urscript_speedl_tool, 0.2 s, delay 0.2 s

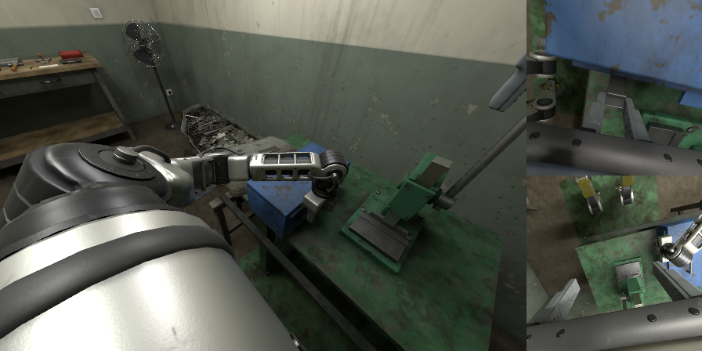R 238 49 103, 0 100 0, -67 0 74, 110. L 162 479 320, 0 100 1, 74 0 67, 26. Camera 615, 0 69 73, 100 0 0

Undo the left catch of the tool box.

speedl(in_tool([0.000, 0.000, 0.000, 0.00, 0.00, 0.00]), a=5) # right
rq_move(0) # right
speedl(in_tool([-0.024, 0.000, 0.098, 0.00, 0.00, 0.00]), a=5) # left
rq_move(205) # left
